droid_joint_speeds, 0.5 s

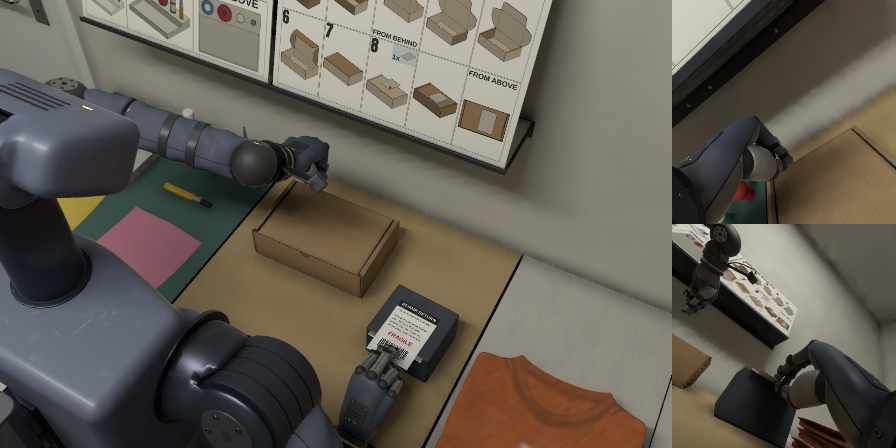R joints -16 40 -49 99 63 78 -46, 383 -226 76, 98 -6 -21, 21 -1 98, 0, tips 15 41 123, 23 53 125, 6 53 125, -10 43 56, -22 42 51. L joints 77 25 -96 101 24 -72 92, 601 28 156, 24 -6 -97, -97 -1 -24, 0, tips 7 -45 123, 18 -46 124, 6 -43 74, -10 -41 66, -21 -39 59. Torso joints 748. Base. Camera -189 -482 1135, 56 34 -76, 50 -87 -2

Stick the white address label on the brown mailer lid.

[-0.03, 0.04, 0.02, 0.10, 0.04, -0.05, -0.07, 1.00, 0.000, 0.000, 0.000, 0.000, 0.000, 0.000, 0.000, 0.000, 0.000, 0.000, 0.000, 0.000, 0.000, 0.000, 0.000, 0.00, 0.00, 0.00, 0.00, 0.00, 0.00, 0.00, 1.00, 0.000, 0.000, 0.000, 0.000, 0.000, 0.000, 0.000, 0.000, 0.000, 0.000, 0.000, 0.000, 0.000, 0.000, 0.000, 0.000, 0.000, 0.000, 0.000]
